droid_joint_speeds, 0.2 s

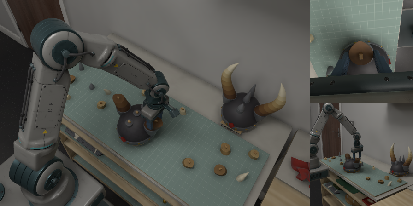R joints -8 26 -29 119 21 39 56, 475 -116 162, 0 1 -100, -100 1 0, 51. Torso joints 557. Base. Camera 9 -441 1042, 49 34 -80, 59 -80 2

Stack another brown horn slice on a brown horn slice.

[0.00, 0.01, 0.00, 0.00, 0.00, -0.01, 0.00, 0.40, 0.001, 0.000, 0.000, 0.00]
